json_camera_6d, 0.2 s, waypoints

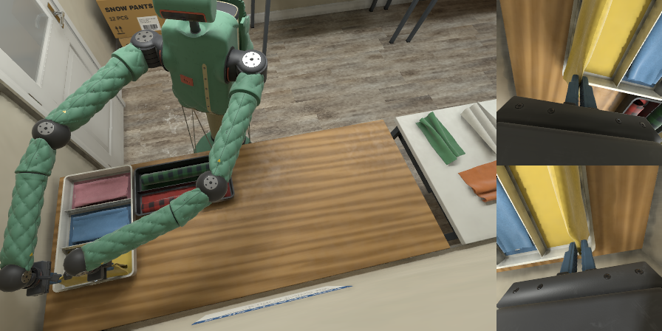R -759 451 1021, 0 43 90, 23 88 -42, 9. L -560 409 1041, 0 43 90, -23 -88 42, 5. Base. Camera 1272, 1 -43 -90
{"right": {"position": [-0.759, 0.451, 1.021], "rotation": [0.974, -0.207, 0.095, 0.228, 0.880, -0.416], "gripper": 0.009}, "left": {"position": [-0.560, 0.409, 1.041], "rotation": [-0.974, 0.205, -0.097, -0.227, -0.880, 0.416], "gripper": 0.005}, "base": [0.000, 0.000, 0.000]}

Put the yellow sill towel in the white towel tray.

{"right": {"position": [-0.765, 0.460, 1.041], "rotation": [0.975, -0.203, 0.095, 0.224, 0.881, -0.417], "gripper": 0.006}, "left": {"position": [-0.567, 0.421, 1.060], "rotation": [-0.974, 0.202, -0.099, -0.225, -0.879, 0.420], "gripper": 0.000}, "base": [0.000, 0.000, 0.000]}
